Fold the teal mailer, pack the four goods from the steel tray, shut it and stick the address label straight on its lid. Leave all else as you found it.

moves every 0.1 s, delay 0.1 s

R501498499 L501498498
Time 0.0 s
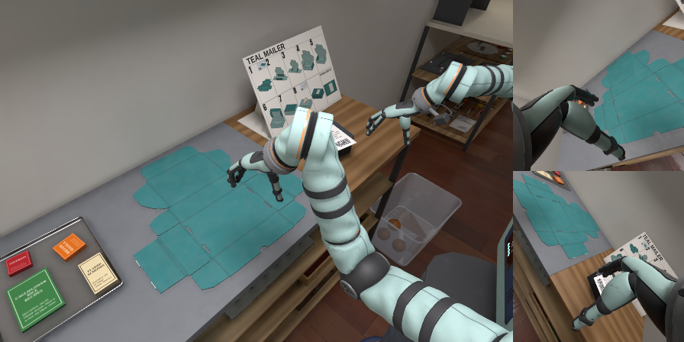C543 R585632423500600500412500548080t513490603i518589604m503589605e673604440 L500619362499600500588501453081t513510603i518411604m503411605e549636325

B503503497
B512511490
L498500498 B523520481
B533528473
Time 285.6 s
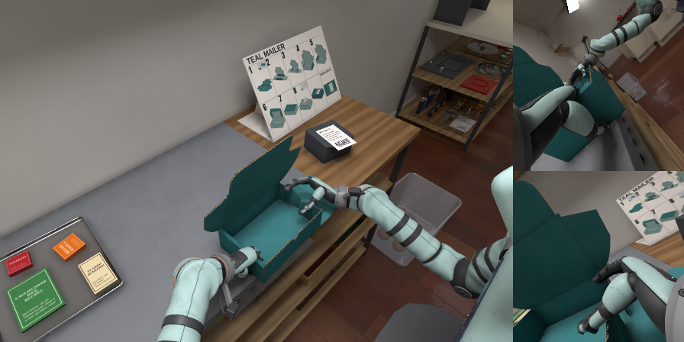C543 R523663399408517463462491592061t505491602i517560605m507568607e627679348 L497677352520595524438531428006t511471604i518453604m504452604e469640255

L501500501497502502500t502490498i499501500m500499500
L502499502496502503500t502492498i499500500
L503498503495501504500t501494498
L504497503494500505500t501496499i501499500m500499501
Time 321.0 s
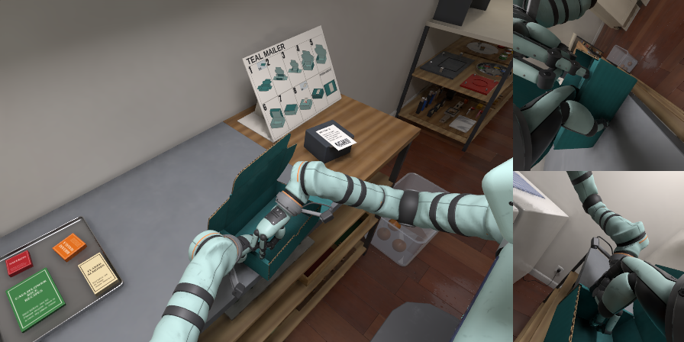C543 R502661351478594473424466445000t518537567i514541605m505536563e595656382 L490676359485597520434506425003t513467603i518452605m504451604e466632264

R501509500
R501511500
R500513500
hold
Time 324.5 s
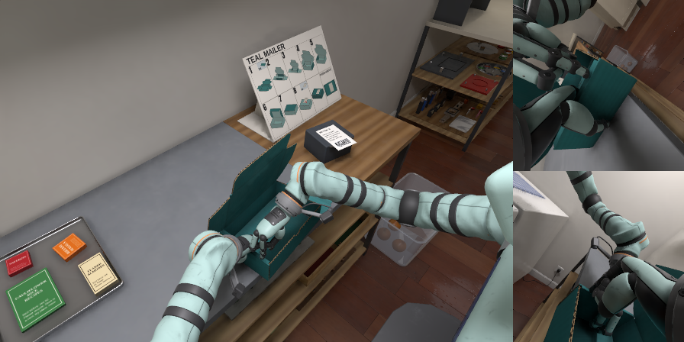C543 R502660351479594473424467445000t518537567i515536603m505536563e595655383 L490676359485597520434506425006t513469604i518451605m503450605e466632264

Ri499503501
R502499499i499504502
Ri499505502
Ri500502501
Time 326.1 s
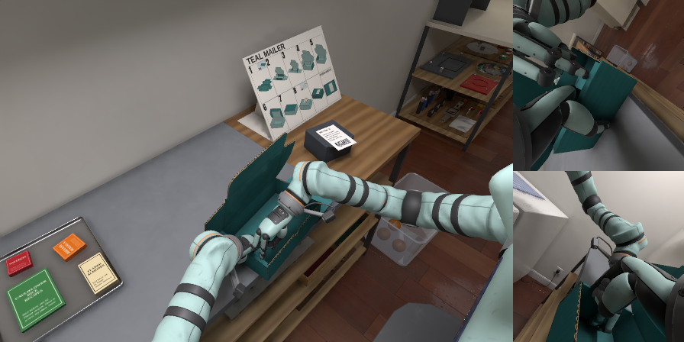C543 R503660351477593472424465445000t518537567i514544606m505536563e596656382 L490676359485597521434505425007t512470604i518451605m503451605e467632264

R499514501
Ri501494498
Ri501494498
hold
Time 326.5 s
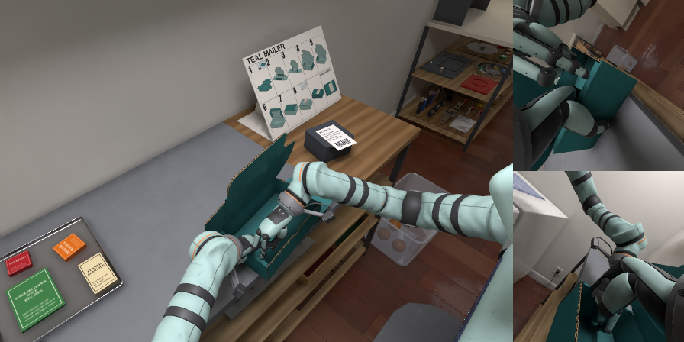C543 R503661352477593472425465445000t518537567i514541605m505536563e596656382 L490676359485597520434506425007t512470604i518451605m503451605e466632264

Ri500497499
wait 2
Lt501498500i500502500
Lt500501500i500501500
Li500499500m500499500
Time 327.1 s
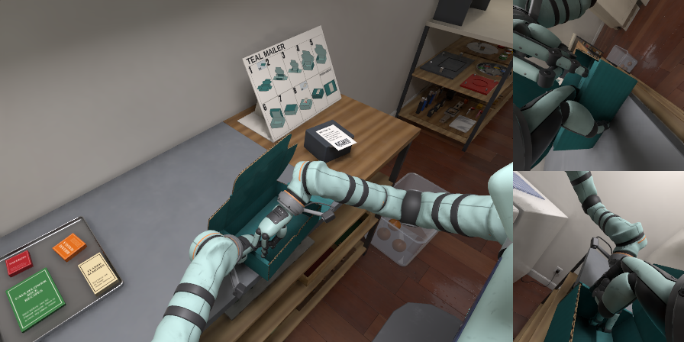C543 R503660352477593472424465445000t518537567i515540604m505536563e596656382 L490676359485597520434506425007t512471604i518451605m503451605e466632264

Lt500502500i500498500m500498500
Lm500498500
Ri500498499
hold
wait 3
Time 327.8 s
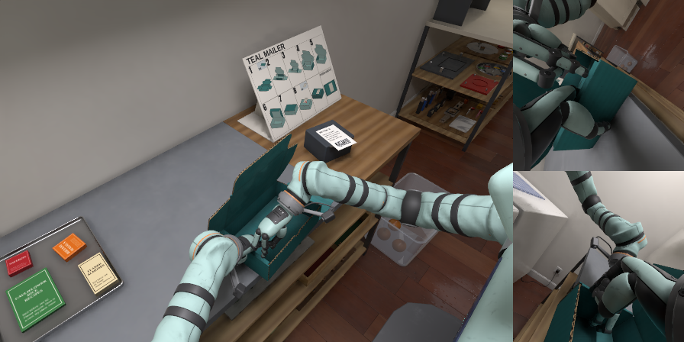C543 R503660352477593472424465445000t518537567i515539604m505536563e596656382 L490676359485597521434506425011t512472604i518448606m503448605e466632264

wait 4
L499500500
hold
hold
Lt500501500i500498499m500498500
Ri500499500 Lt500506500i500493499m500493500
Lt500507500i500493500
hold
Ri500500499
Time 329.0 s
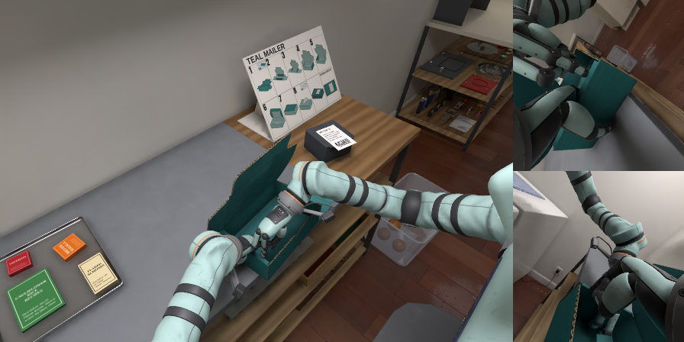C543 R503660352477593472424465445000t518537567i514540605m505536563e596656382 L490676359485597520434505425023t512478604i518442605m503442605e466632264

hold
Lt501501501
hold
hold
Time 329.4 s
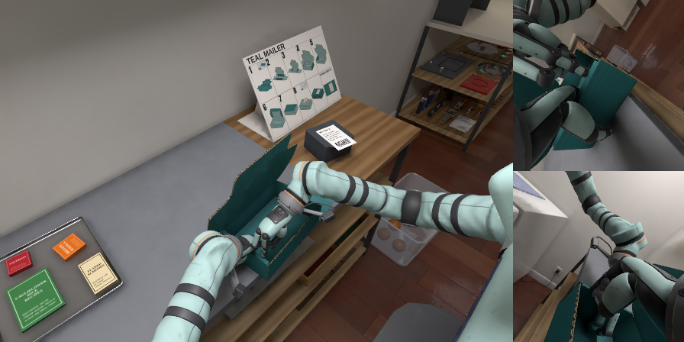C543 R503660352477593472424465445000t518537567i515540604m505536563e596656382 L490676359485597520434505425026t513480605i518441605m503441605e466632264

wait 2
Ri500501500
hold
Ri500502500
Ri500502500
Ri500503500
Ri499503500
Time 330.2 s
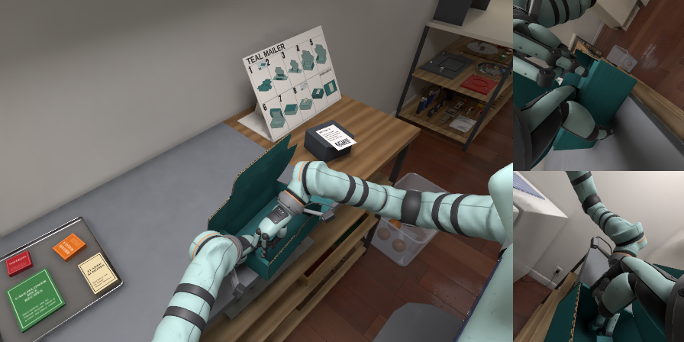C543 R503660352477593472424465445000t518537567i515540604m505536563e596656382 L490676359485597520434505425026t513480605i518441605m503441605e466632264

Ri499504501
Ri499504501
Ri499504501
Ri499504501
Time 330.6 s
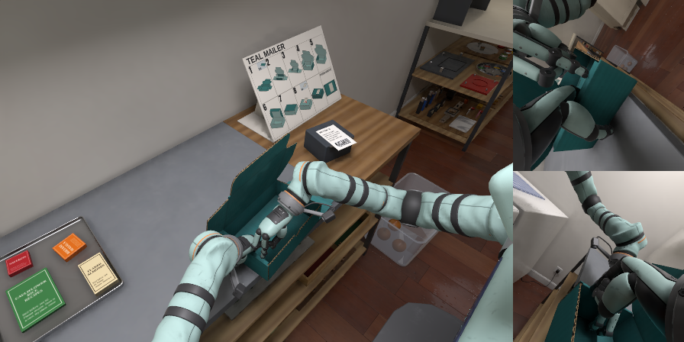C543 R503661352477593472424465445000t518537567i514542605m505536563e596656382 L490676359485597520434505425026t513480605i518441605m503441605e466632264

hold
hold
hold
R498514501
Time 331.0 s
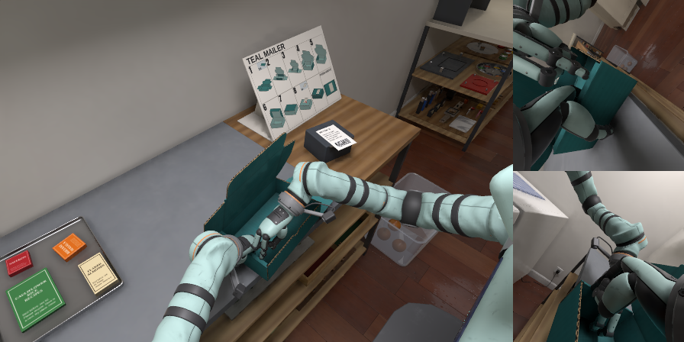C543 R503661351477593472425465445000t518537567i514545606m505536563e596656382 L490676359485597521434505425026t513480605i518441605m503441605e466632264

Ri500499499
R499514501i500499499
hold
R499512502i500498499
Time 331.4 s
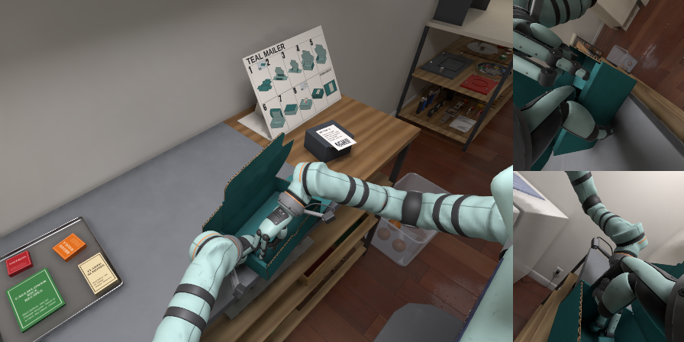C543 R503661351477593472425464445000t518537567i514546606m505536563e596656382 L490676359485597521434506425026t513480605i518441605m503441605e467632264

R499510501 Li499500500
R499507501i500497499
R500505501i500498499
R501502500
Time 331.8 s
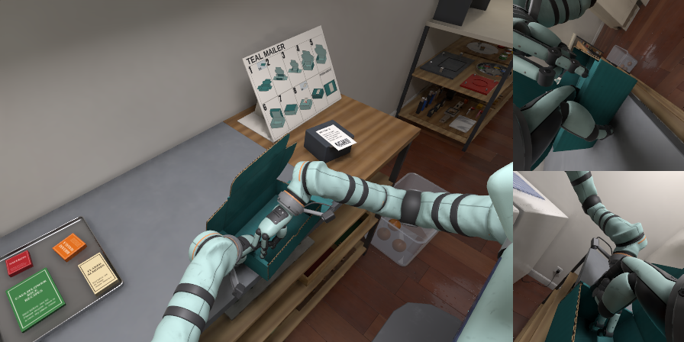C543 R503660352478593472424465445000t518537567i514540605m505536563e596655382 L490677359485597520434505425026t513480605i517441605m503441605e466632264

R502500500
R502497500i500502500
R502495500i500503500
R502493499i500502501
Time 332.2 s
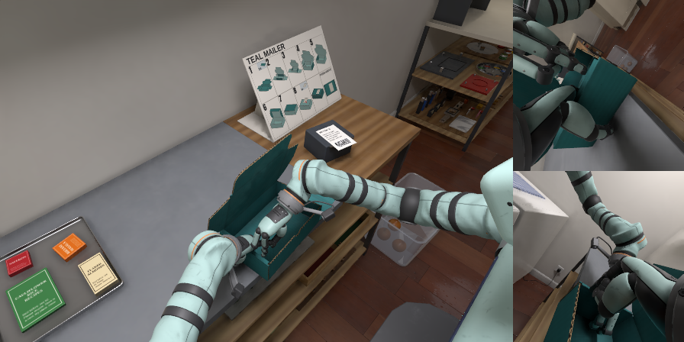C543 R503660352479594473424467445000t518537567i515540604m505536563e596655383 L490677359485597520434506425026t513480605i517441605m503441605e466632264

R502493499
R502493500i500501500
R501493500
R501495500i500499500
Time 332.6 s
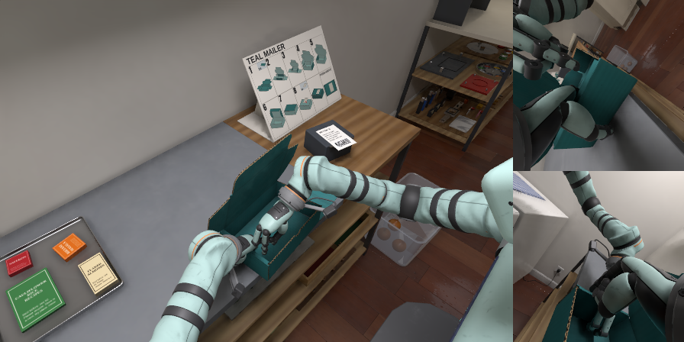C543 R504657352479594473424467445000t518537567i515540604m505536563e596653384 L490676359485597520434506425026t513480605i517441605m503441605e466632264

R501497500i500499500
hold
Ri500499500
Lt500498500
R503499504503500501500 Lt500494500i500505500m500505500
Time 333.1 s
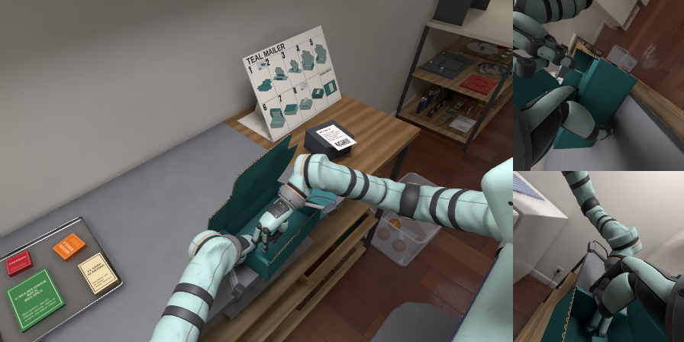C543 R504656352479594473424467445000t518537567i515540604m505536563e596653385 L490677359485597520434506425026t513480605i517441605m503441605e466632264

R507500512506500502500i500501500 L501498499501500501500
R510500518508500502500 L502498499502499501500i500505500m500505500
R510500522509500503500 L502498499502499501500t500497499i500501500m500501500
R509500523510500503500 L502498498502499502500t500494498i500503499m500502499
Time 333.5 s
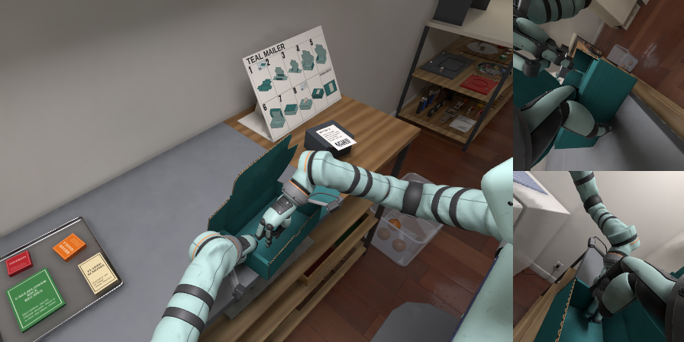C543 R506657359476595482425470442000t518537567i515538604m505536563e600651387 L490676359484596522435506425015t513474605i517446605m503446605e466632263

R508500522511500503500i500501500e508499504 L502498498502499502500t500499500i500501500m500501500
R505499520511500504500 L502498499502499502500
R502500518512500504500i500501500 L502498499502499502500
R499501516512500504500i499502501 L502498498502499502500t500501500
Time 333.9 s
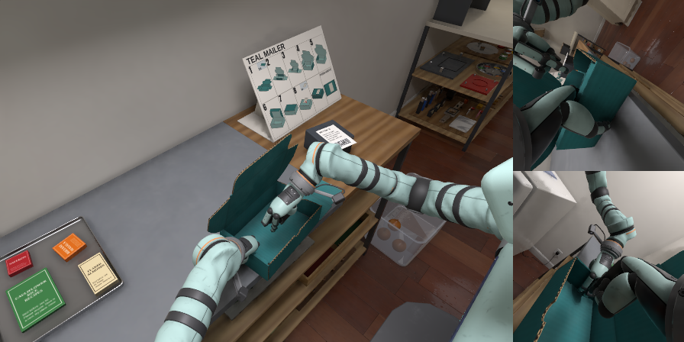C543 R509657368471596495426474438000t518537567i515538604m505536563e603651389 L491676359481595524435507424012t513472604i517447605m503447605e466633262

R497501514512499505500 L502498498502499502500
R496502513512498506500i500501500 L502498499502500502500
R495503512512498506500i500501500 L502498499502499502500
R494504512512498506500 L502498499502499502500
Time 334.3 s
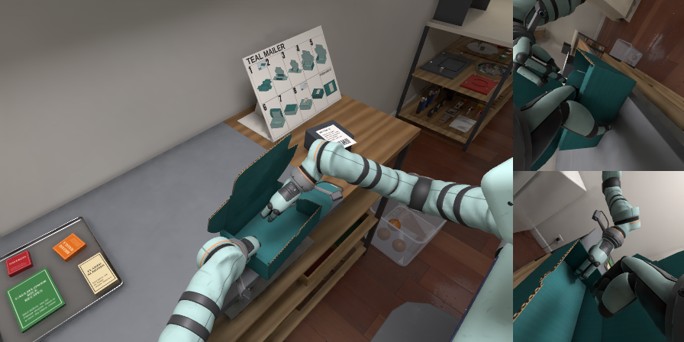C543 R507658376462592514430481432000t518537567i515538604m505536563e604652388 L491675359477594527436507423013t513473604i517447605m503447605e466633260

R493505512511498506500 L502498498502499502500
R493506511511498506500i499502501 L502498498502499502500
R492506511511498505500 L502498498502499502500
R492505510510498505500e495506493 L502498498502500501500
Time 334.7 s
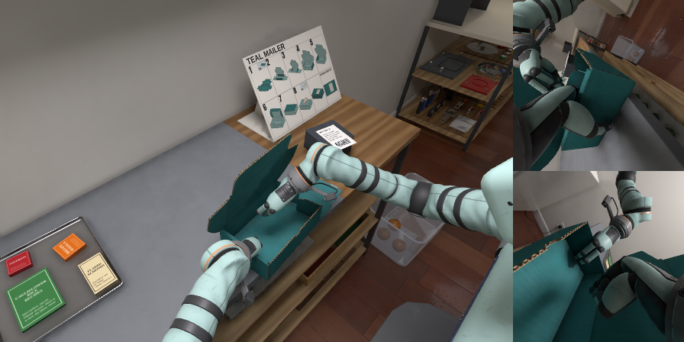C543 R503661382454584527433487427000t518537567i515538604m505536563e604654387 L491675358474592530437507423013t513473604i517447605m503447605e467635259

R491505509510498505500 L502498499502500501500
R491506508509498504500 L502498499502499502500
R492506506508498504500
R495504504506499503500 L502498499501500501500
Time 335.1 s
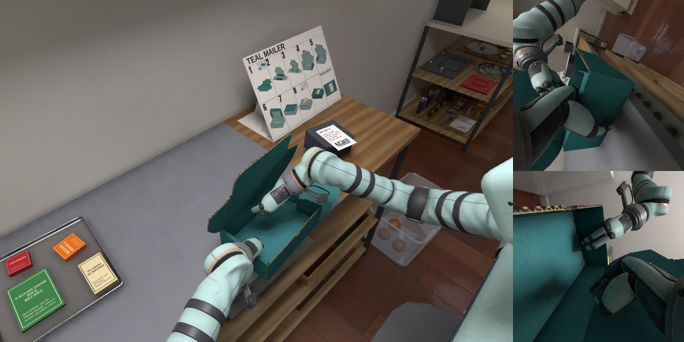C543 R498664387447577536437493423000t518537567i515539604m505536563e602656384 L492675358472591532438508422013t513473604i517447605m503447605e467636258

L501498499
hold
hold
hold
hold
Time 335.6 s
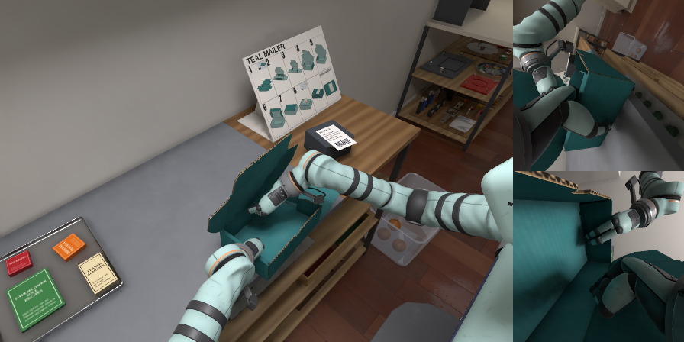C543 R497665387446574539437495422000t518537567i515539604m505536563e602657384 L492675358471590532438508422013t513473604i517447605m503447605e467636258

hold
L502498499
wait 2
R500498500
R499499501 Lt500499500i500501500
R499499502 Lt500495499i500504499m500502499
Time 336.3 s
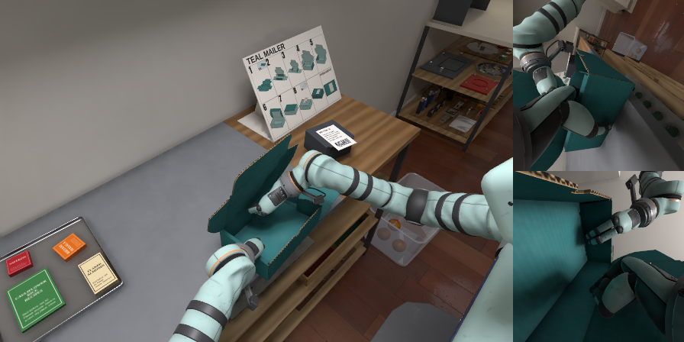C543 R497665388446574539437495422000t518537567i515539604m505536563e602656384 L492674358471590532438508422013t513473604i517447605m503447605e467636258

R498499502 Lt500499500i501500500m500501500
R498499501 Lt500496499i500502499m500502499
R498499500 Lt500495498i500503499
R498499501
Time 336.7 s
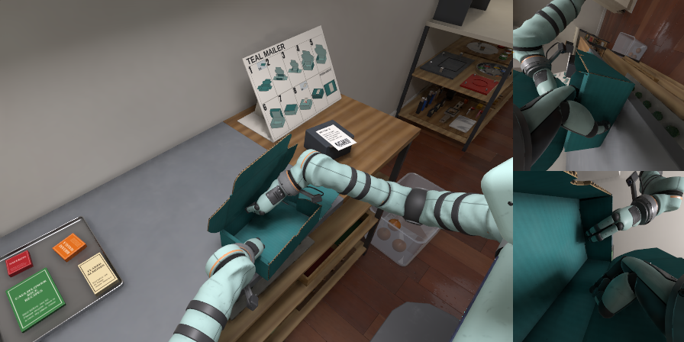C543 R496665389446574539437495422000t518537567i515539604m505536563e601656384 L492674358471590532438508422009t513470604i518449605m503449605e467636258

Ri500501500 L501498499
Lm500502500
Ri500502501 Lt500497500
hold
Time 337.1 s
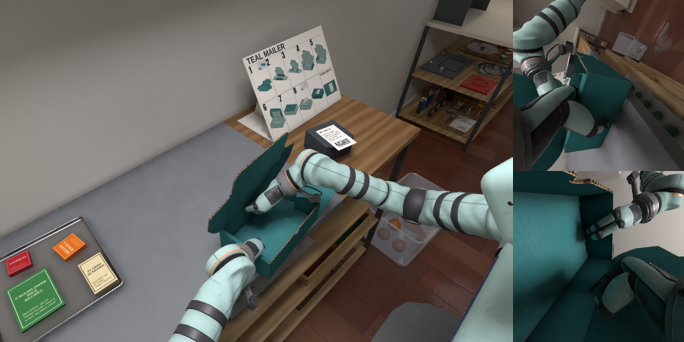C543 R495665389446574539437495422000t518537567i515538604m505536563e600656384 L492674358472590532438508422007t513469603i518450605m503449605e467636258

Ri500502501
Lt501496499i500503500
hold
L501500499i500504499m500502499
L501501499t500495499
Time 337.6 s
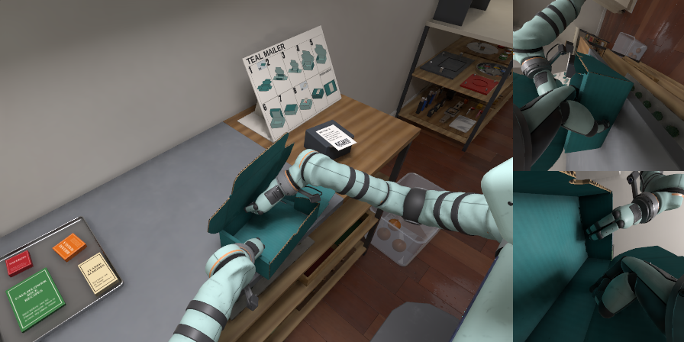C543 R495665389446574539437495422000t518537567i515540605m505536563e600656384 L492675358471590532438508422006t513469604i518450605m503450605e467636258

L501502499t500496499
L501502499
L501502499m500502500
hold
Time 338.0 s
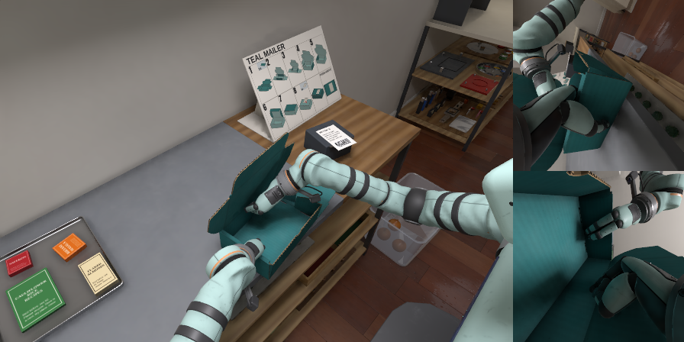C543 R495665389446574539437495422000t518537567i515540605m505536563e600656384 L492675358471590533438508422006t512469604i518451605m503450605e467636258

hold
L500502500t502496499i500503499
Lt502497499i500502499
Li500502500m500501500
Lt501498500
L501501499t501497499
L501501499
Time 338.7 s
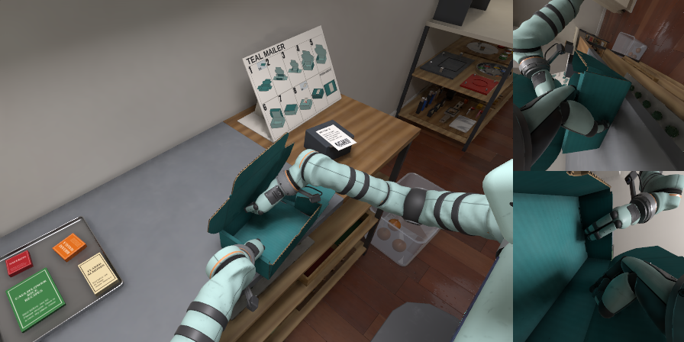C543 R495665389446574539437495422000t518537567i515540605m505536563e600656384 L492676358471590533438508422006t512469604i518451605m503450605e467636258

Lt501498499i500501499
Lt501499500
Lm500500499
R500498498 Lt501496499i500503499m500501499
R498498494 Lt501495498
R496498489 L501501499t501494498
R494499488 L501502499m500502499
